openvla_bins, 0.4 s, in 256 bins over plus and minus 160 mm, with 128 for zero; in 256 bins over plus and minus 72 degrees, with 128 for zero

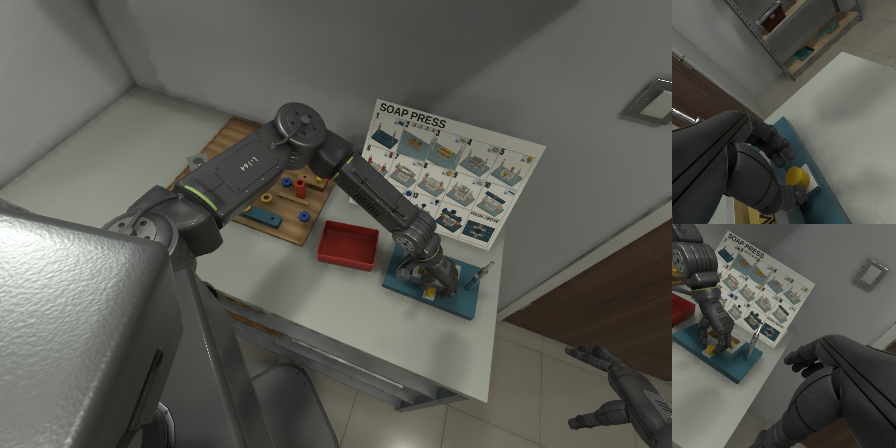R 356 241 460, -25 37 90, 32 -84 43, 81, tips 13 -10 103, 18 89 104, 3 90 105, -11 90 102, -24 88 86. L 231 157 738, -6 57 82, -93 -34 17, 27, tips 12 -19 105, 20 -58 106, 5 -59 105, -9 -35 49, -19 -35 44. Base. Camera 753, 4 -55 -83

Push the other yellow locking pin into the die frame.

128 128 128 128 128 128 255 128 128 128 128 128 128 128 128 128 128 128 128 128 128 128 129 126 125 128 128 128 93 128 128 128 128 128 128 128 128 128 128 129 130 129 129 130 128 128 128
